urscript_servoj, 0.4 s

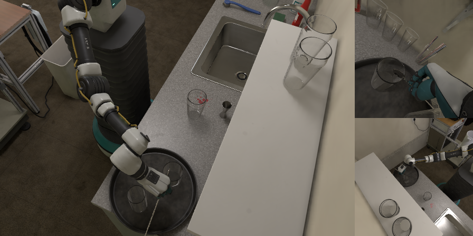R joints 41 42 51 51 -59 -30, 571 -590 91, 13 -1 -99, 99 1 13, 0, tips 15 39 124, 24 53 126, 6 53 124, -10 40 60, -21 39 55. Torso joints 454. Camera 706 -867 1079, -18 50 -85, 91 41 5
servoj([0.7163, 0.7334, 0.8972, 0.8828, -1.0303, -0.5216])
rq_move(255)
set_thumb([0.015, 0.039, 0.124])
set_index([0.024, 0.053, 0.126])
set_middle([0.006, 0.053, 0.124])
set_ring([-0.010, 0.040, 0.060])
set_little([-0.021, 0.039, 0.055])
set_torso([0.454])

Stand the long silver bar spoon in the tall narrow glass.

servoj([0.7056, 0.7477, 0.9456, 0.8912, -1.0626, -0.4831])
set_thumb([0.016, 0.049, 0.120])
set_index([0.022, 0.046, 0.123])
set_middle([0.006, 0.048, 0.122])
set_ring([-0.010, 0.041, 0.057])
set_little([-0.021, 0.040, 0.052])
